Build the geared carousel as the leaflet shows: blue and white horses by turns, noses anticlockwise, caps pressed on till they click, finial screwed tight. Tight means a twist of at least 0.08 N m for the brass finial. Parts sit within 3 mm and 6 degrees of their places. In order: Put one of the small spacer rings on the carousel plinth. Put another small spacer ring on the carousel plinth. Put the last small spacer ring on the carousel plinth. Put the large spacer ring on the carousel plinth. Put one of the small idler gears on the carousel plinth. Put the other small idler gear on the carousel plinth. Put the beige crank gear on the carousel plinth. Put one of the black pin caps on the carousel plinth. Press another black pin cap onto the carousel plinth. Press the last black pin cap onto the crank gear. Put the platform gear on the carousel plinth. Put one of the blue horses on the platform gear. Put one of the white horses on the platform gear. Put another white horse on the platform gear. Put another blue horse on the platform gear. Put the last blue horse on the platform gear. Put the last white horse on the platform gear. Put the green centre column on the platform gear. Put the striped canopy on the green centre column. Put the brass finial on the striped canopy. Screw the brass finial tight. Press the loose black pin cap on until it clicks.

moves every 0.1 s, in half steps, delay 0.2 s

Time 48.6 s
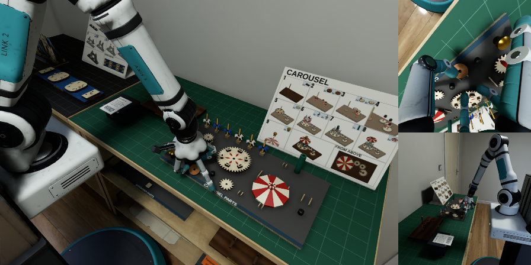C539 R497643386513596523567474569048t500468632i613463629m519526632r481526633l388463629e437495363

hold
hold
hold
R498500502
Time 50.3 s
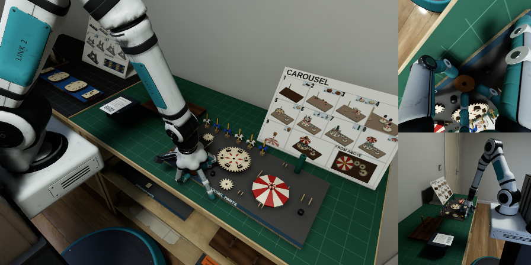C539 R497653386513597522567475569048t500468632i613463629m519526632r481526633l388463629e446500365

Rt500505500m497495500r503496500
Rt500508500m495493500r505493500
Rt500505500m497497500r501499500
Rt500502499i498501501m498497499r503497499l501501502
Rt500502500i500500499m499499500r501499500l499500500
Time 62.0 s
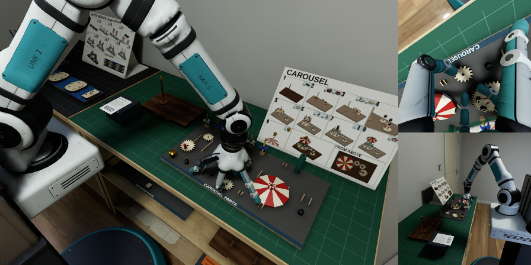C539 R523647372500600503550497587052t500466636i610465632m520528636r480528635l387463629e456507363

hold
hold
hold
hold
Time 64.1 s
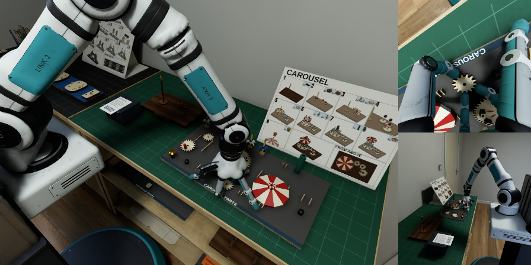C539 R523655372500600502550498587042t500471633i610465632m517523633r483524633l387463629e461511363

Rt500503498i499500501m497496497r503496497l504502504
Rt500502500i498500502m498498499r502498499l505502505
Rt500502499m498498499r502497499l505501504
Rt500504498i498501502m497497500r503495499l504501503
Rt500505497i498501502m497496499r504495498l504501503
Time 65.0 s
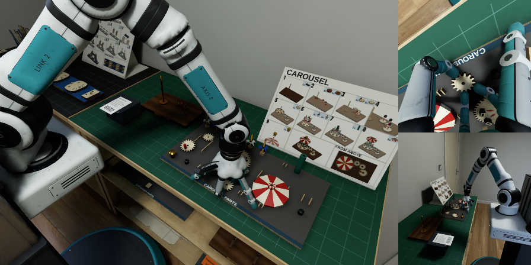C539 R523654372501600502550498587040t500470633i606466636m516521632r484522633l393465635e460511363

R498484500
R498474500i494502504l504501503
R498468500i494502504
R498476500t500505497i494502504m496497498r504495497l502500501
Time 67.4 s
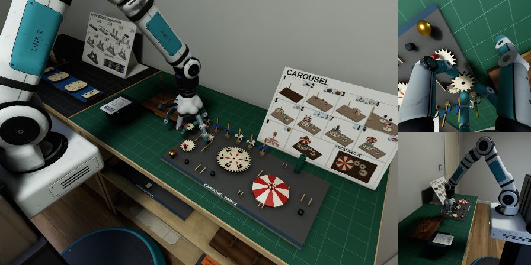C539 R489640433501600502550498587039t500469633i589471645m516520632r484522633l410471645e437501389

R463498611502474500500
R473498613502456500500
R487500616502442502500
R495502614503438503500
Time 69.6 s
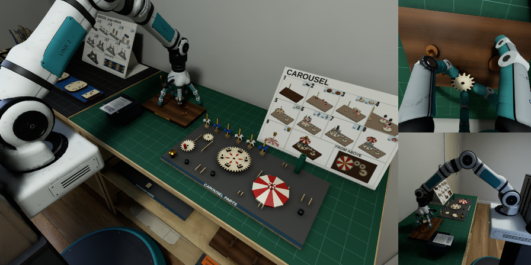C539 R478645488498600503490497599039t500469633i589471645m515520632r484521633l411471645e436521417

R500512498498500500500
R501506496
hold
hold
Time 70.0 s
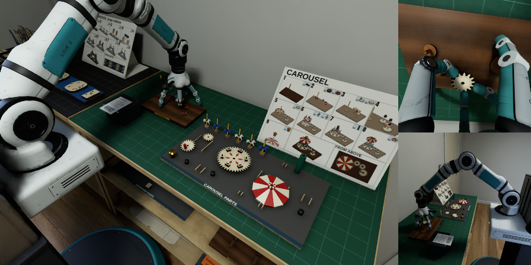C539 R478647489499600501489499599039t500469633i589471645m515520632r484521633l411471645e436523418

R500504498t500507496m496496497
R500510498t500506497r503493496
R500512498m497497498
R501508496t500504498r502495497
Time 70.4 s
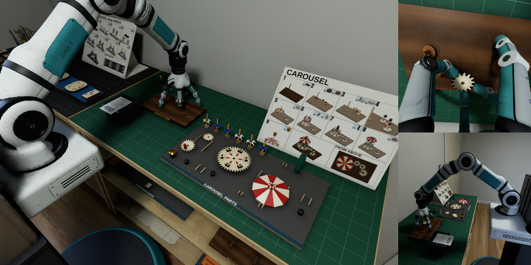C539 R478648488499600501490499599039t500469633i589471645m515520632r484521633l411471645e437523418

R501504496t500502499m499499499r501498499
Rt500500501m500501500r500501500
Rt500499500m501501500
Rt500499501r499501500
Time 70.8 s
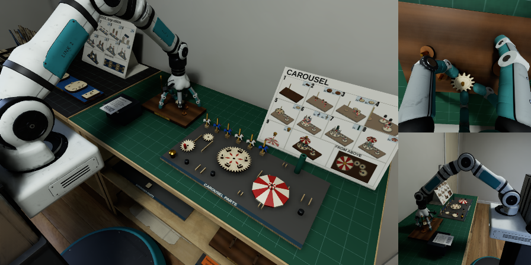C539 R478650489499600501490499599039t500469634i589471645m515520632r484521633l410471645e437524419

Rm501502500r499501500
R501498496t500497504m502503500r497503500
R501478496m502503500
R502456492502494502500t500499502
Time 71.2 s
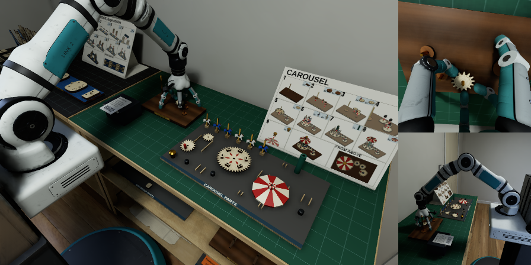C539 R478650489499600501490499599042t500468635i589471645m516521632r483522633l410471645e437524419

R512434474500482502500t500501498i508497496m502503501r498503502l493497496
R525430450500470500500i513496492m503504503r498503503l487495492
R542444423500456500500i513496492r499503503l482494488
R552466403500446500500i513496491r500502501l486495490
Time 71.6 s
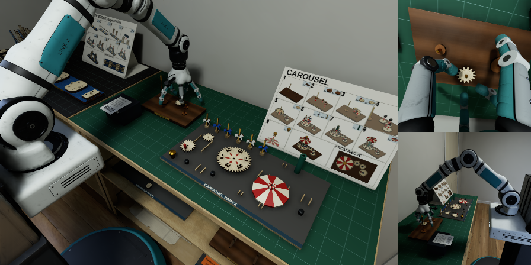C539 R480640485499600501481499598048t500466636i592470643m518524633r480525634l408470644e436519415

R558484394498438500500i509497494l489497492
R559494392498434500500t500499500i507497495l493498494
R559500390498430500500i506498495
R559502390498430500500i505498496
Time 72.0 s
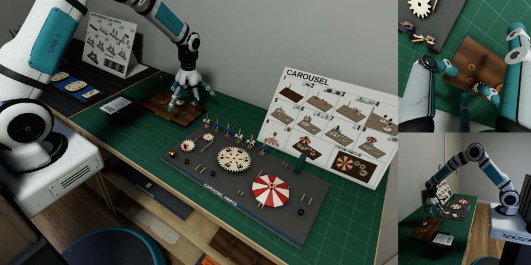C539 R491634465499600500442499582051t500467635i607465634m520527635r480528635l390464632e438510404

R559508392498434500500
R555520398498440500500l498499498
R546540414500450498500
R533558434500460498500
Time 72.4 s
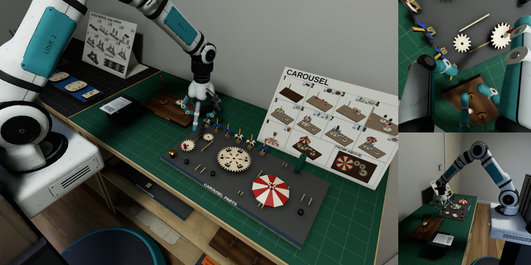C539 R504635441498600499410499544052t500466635i613463629m520527635r480528635l391465633e443507394

R518558463498476498500l496499496
R507546487498490500500
R501524496
R498506498
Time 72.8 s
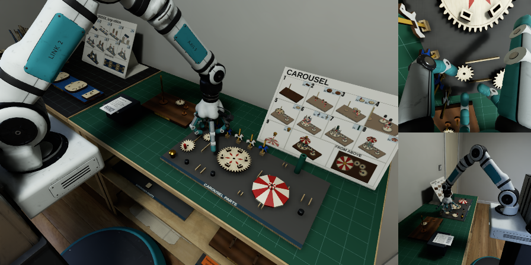C539 R510647430499600499402499520052t500466635i613463629m520527635r480528635l391465633e450511391

R498498498500500498500
R498498500
hold
hold
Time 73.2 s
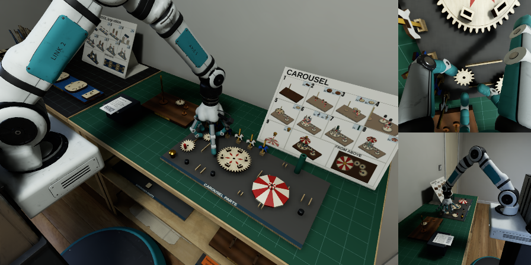C539 R510649430499600499402500520052t500466635i613463629m520527635r480528635l391465633e452512391

hold
hold
R498498500
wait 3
R498512498
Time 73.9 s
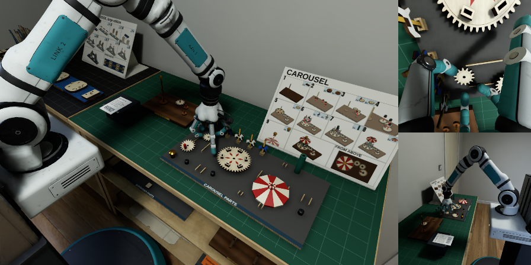C539 R510649430500600499402500520052t500466635i613463629m520527635r480528635l391465633e452512392

R498526498
R500528500
R500520500
R498508498
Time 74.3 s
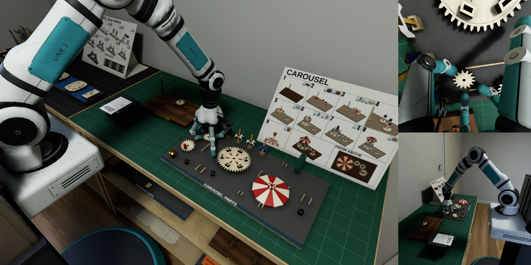C539 R510653430499600499402500520052t500466635i613463629m520527635r480528635l391465633e453514392

R498502498
hold
Rt500501499m499499498r501498498
Rt500505498m497496498r503496498
Rr503496498
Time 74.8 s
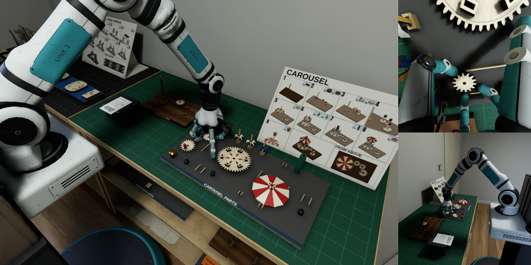C539 R510654430500600499402500520052t500466635i613463629m520527635r480528635l391465633e454515393

Rm497497499r503496499
Rm497497499r503496499
Rt500499500m496496499r503496499
Rt500498500m498498499r501499499
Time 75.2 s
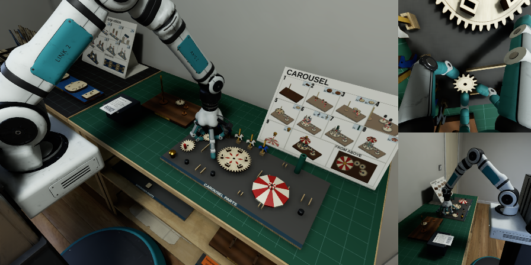C539 R510655430500600499402500520043t500471633i613463629m518524633r482524633l391465633e454515393

Rt500502499i497501502m498497498r502498498l498499498
Rt500506497i494502505m497496497r504497497l502500501
R498490498i494502505l505501504
R498482498t500508496i494502505m495494497r505494498l505502504
R498472498t500507496i494502505r505494497l503501503
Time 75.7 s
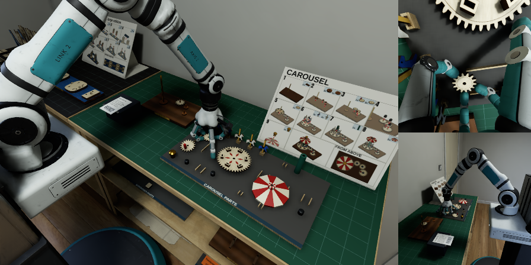C539 R510655430500600499402500520041t500470633i610464632m517522633r483522632l392465634e454515393

R500466498i494502505l502501501
R500476498i494502504
Ri494502504m495494496l502501501
Ri494502504l505502503
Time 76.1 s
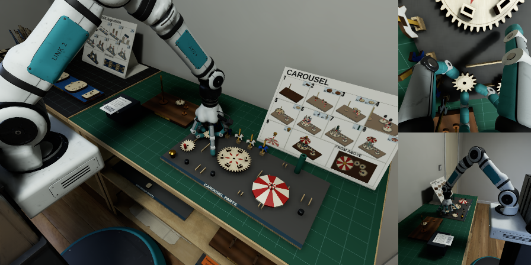C539 R510649430500600499402500520040t500471633i603466637m517522633r484522633l400467640e452513392

Ri493502504l506502504
R498494500
R498478500500510500500
R498456502500524500500i497501501
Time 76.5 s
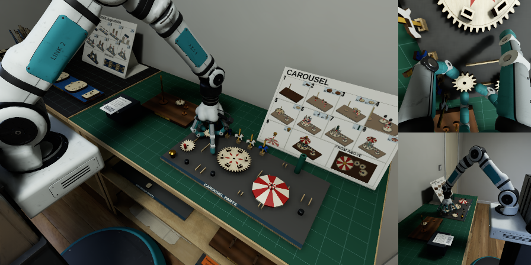C539 R510649430500600499402500520040t500471633i596468642m517522633r484522633l404469642e451512392

R494436507500544500500
R490424516500558500500i497501501
R484430527500566500500
R479442538500568500500
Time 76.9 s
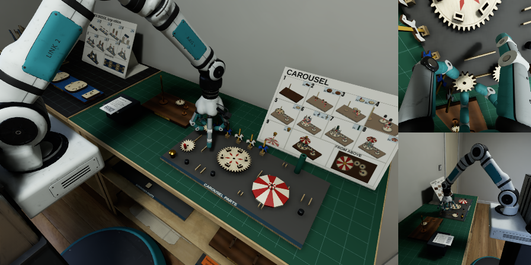C539 R510640431499600499407500537040t500471633i591470644m517522633r484522633l406470644e448508390

R477458546500568500500
R475470550502568500500
R472482551502570500500
R474488554500570500500
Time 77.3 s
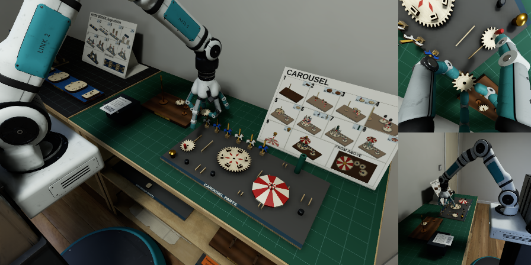C539 R506628439500600499437500577040t500471633i590470645m517522633r484522633l406470644e441504389

R474494552500568500500
R472498551502568500500
R472498551502570500500
R474498552500570500500
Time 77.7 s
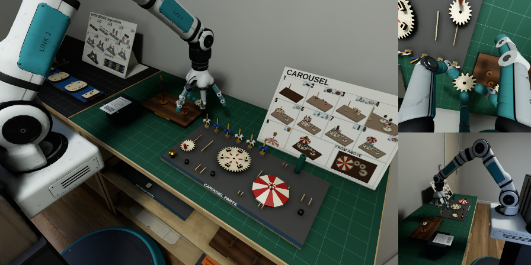C539 R500625450499600499483500599040t500471633i590470645m517522633r483522633l406470644e439504394

R474500552500568500500
R472504553502568500500
R471510555502570500500
R471518555500570500500m495493495r504493495
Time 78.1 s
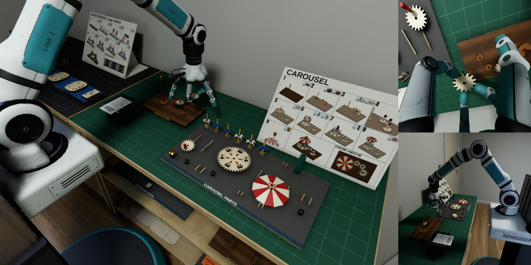C539 R494625462500600500535500594040t500471633i590470645m517522633r483522633l406470644e437507399

R474534552500568500500
R475550548500566500500
R482562533502560500500
R490564518502548500500
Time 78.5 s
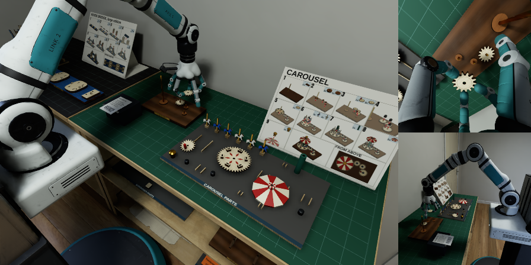C539 R488630475500600500577500564040t500470633i590470645m517521633r483522633l406470644e437512406

R495550505502528500500
R498530500
R501512496
hold
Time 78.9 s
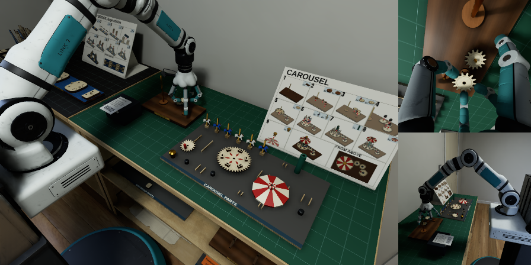C539 R486643480499600500594501534040t500470633i590470645m517521633r483521633l406470644e439519413

hold
hold
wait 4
R502504498
R504510499498498500500
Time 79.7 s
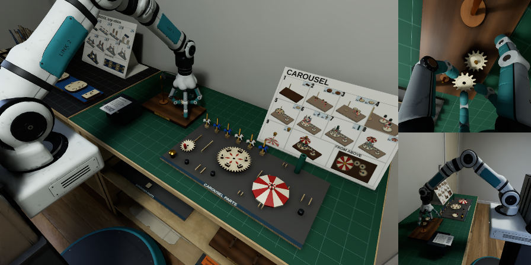C539 R486645480499600500594500534040t500470633i590470645m517521633r483521633l406470644e439520413

R502512498
R500510498
hold
hold
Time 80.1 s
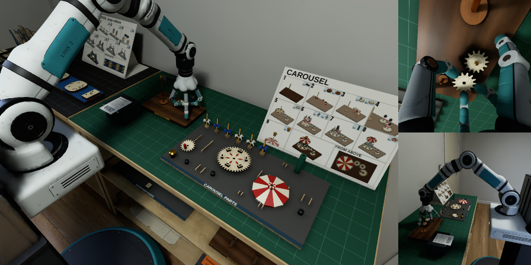C539 R486647480500600499594501535040t500470633i590470645m517521633r483521633l406470644e440521414

hold
R500504498t500506497m496495497r504494497
R500510498r504495497
R500514498m497495497
R501510496t500505497r503495497
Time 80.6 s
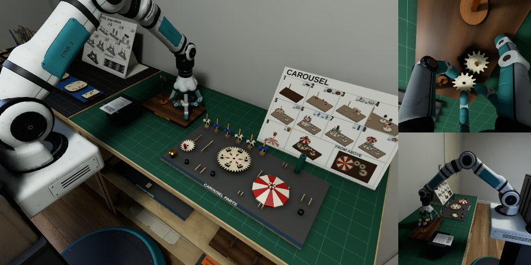C539 R486648480500600499594501535040t500470633i590470645m517521633r483521633l406470644e440522415

R501504496
Ri499501501
R498502498m497496498
hold
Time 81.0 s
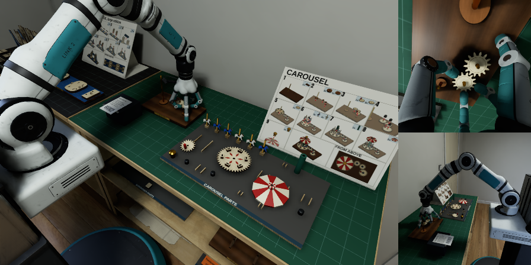C539 R486650480499600500594501535040t500470633i590470644m517521633r483521633l406470644e441523415

Rt500504498m498497498r502497498
Rt500501499i499500500m499499499r501499499
Rt500499500i500499500m501500500r500501500
Ri500499500m501501500
Rt500498500i500499500r499501500
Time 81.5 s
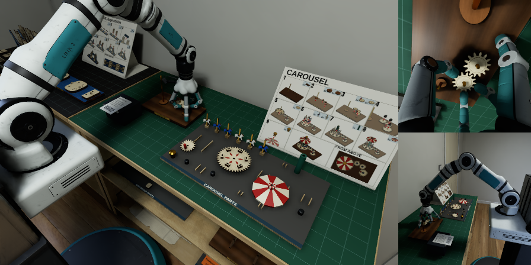C539 R486650480499600500594501535040t500469633i590471644m517521633r483521633l406470643e441523415

Ri499500500m501502500r499501500
R500496498t500496502m502503500r497503500
R500480498t500496504i505499497m503506503r496506503l496498497
R500460492t500500501i523493484m497499500r502499500l481493485
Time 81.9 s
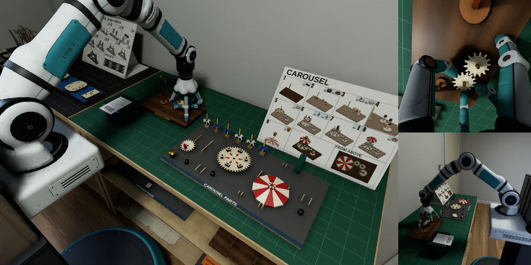C539 R486650480499600500594501535043t500468633i590470644m518522633r483522633l406470643e441523415

R498450471500494500500t500507498i522493485m495496499r504496500l481494486
R500452445500486500500t500512497i517495488m493493498r507493498
R502464425500464500500t500512498r504495499
R504478415500442500500t500503499m497496499r503496499
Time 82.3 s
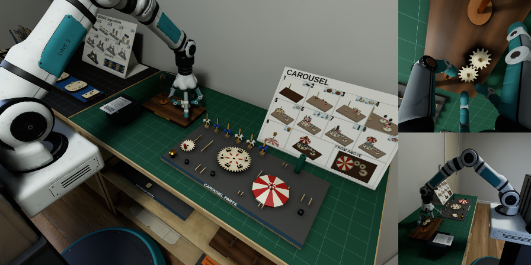C539 R486642476499600500593501538041t500469634i609464632m516522633r483522633l390464632e439518412

R504490419500432500500t500503497i498501502m496494497r504494497l502500502
R502496427500432500500t500502500i499500500m499499500r501499500l500499500
R501498433500432500500t500504499i499500501m499498499r501498499l501500501
R502498437500430500500t500508496i496501504m497496497r503496497l502501502
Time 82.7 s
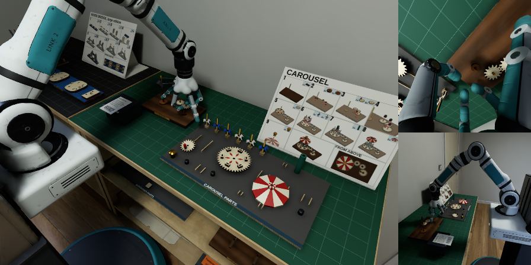C539 R487638459500600500569500572026t500477632i612464630m512516632r488516631l388464630e437509402

R501498439498430500500t500500501i501500499m501501501r499501501l499500499
R501498441498430500500i501500499l499500499
R501498439500430500500t500496503
R501498439500430500500
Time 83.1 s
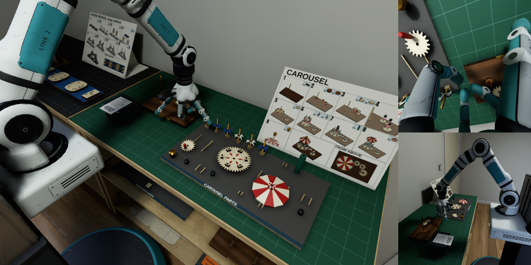C539 R487638446500600500524500597020t500482631i610464631m511515631r489515631l389464631e436504395

R501500439500430500500l498499498
R501500439500430500500
R500500434500432500500
R501500431498432500500l499500499
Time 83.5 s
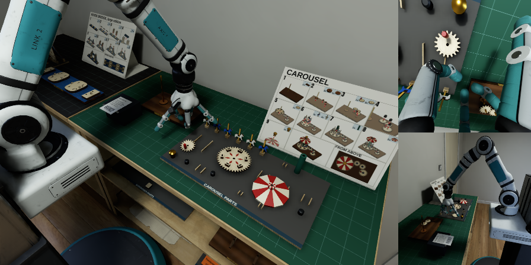C539 R487639433500600501472499596026t500479633i613464629m512517632r487517632l389464631e436500389

R500504426498432500500
R502508427500436500500
R501514441500454500500
R500516463500472498500l498499498
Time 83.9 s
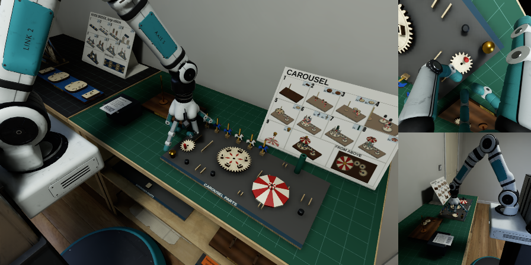C539 R487639418500600500429500570026t500479633i613464629m512517632r487517632l388464630e435498382

R498512483498486500500
R499502494
R500498498500500500500l499500499
hold
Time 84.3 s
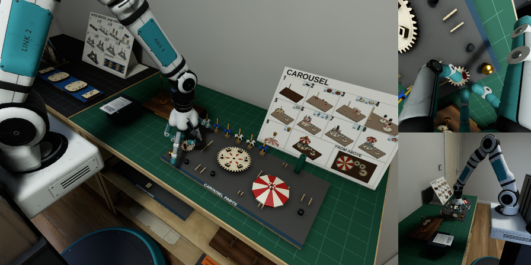C539 R487642412500600500417500555026t500479633i613464629m512517632r487517632l388463630e436497380

hold
R500518498
R500534500500498498500
R500536500
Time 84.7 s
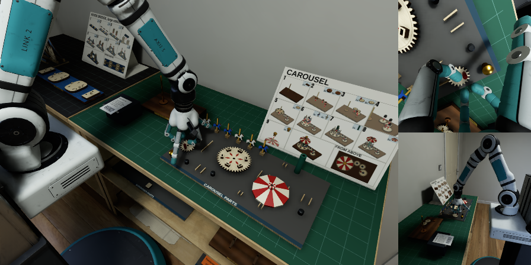C539 R488643412500600500417500555026t500479633i613464629m512517632r487517632l389464631e436497380

R498524498500500500500l498499498
R498512498
hold
Rl499500499
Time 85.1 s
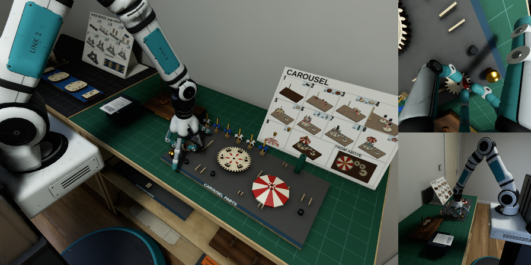C539 R488649412500600500416500555026t500479633i613464629m512517632r487517632l388464630e441501383

Rt500502500m499499500r501499500
Rt500505500m497496500r503496500
hold
Rt500505500m497496500r503496500
Rt500505500m497496500r503496500
